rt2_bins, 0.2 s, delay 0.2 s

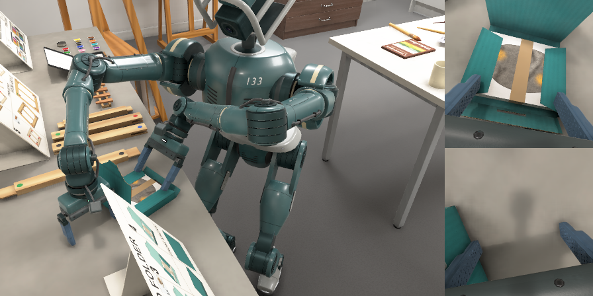R 576 -168 16, 2 0 -100, 96 -28 2, 109. L 380 -124 42, 66 -19 -73, -28 -96 0, 104. Base. Camera 1035 414 761, -72 -35 -60, -44 90 0

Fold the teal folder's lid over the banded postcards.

0 126 128 133 128 128 128 0 128 128 128 128 128 128 15 128 128 128
